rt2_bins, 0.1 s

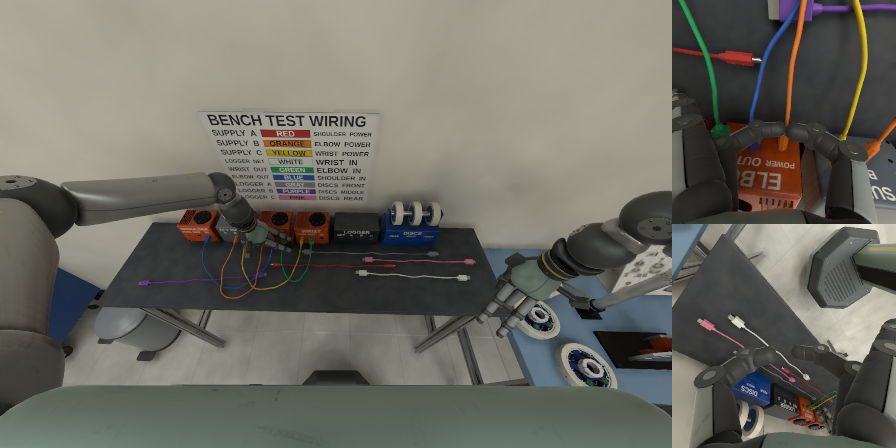R 346 -400 165, 5 16 -98, -80 59 6, 15, tips 0 -17 129, 23 103 129, 0 15 130, -23 103 129. L 570 259 34, 14 -5 -99, 0 100 -5, 0, tips 0 11 128, 23 -99 133, 0 -6 130, -23 -93 137. Base. Head 0 51. Camera 129 -1 707, 63 0 -78, 0 -100 0

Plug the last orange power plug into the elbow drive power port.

0 128 128 128 128 128 128 225 128 128 128 128 128 128 128 128 128 128 128 128 129 128 129 127 134 130 254 128 128 128 128 128 128 128 128 128 128 128 128 128 128 128 128 128
